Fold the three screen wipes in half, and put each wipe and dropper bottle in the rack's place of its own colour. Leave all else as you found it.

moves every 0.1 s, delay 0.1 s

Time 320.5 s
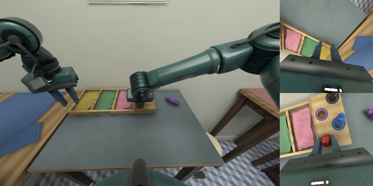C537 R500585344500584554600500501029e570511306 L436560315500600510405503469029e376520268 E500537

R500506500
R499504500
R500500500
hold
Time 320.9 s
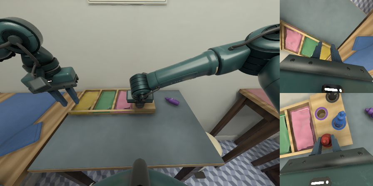C537 R500586344500584554600500501029e570512306 L436560315500600510405503469029e376520268 E500537

hold
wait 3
R500500500500500500515
hold
hold
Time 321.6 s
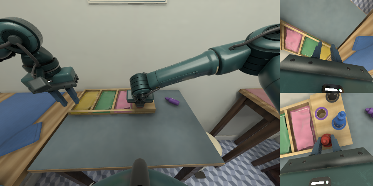C537 R500586344499584554600500502031e570511306 L436560315500600510405503469029e376520268 E500537

hold
hold
hold
R500497499
R500494498
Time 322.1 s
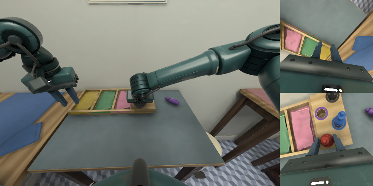C537 R500586344499584554600500502044e570511306 L436560315500600510405503469029e376520268 E500537

R500490497
R501487496
R501484495
R501483494499501500500
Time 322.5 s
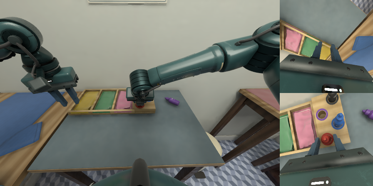C537 R500582343499584554600500502044e571509305 L436560315500600510405503469029e376520268 E500537

R501481494
R502481494498500500500
R502481493
R503482493497500500500
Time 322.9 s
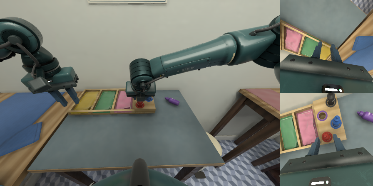C537 R501573340499585552600500501044e573506303 L436560315500600510405503469029e376520268 E500537

R505484493496499500500
R507487494496498500500
R510490494496496500500
R512492494496496500500
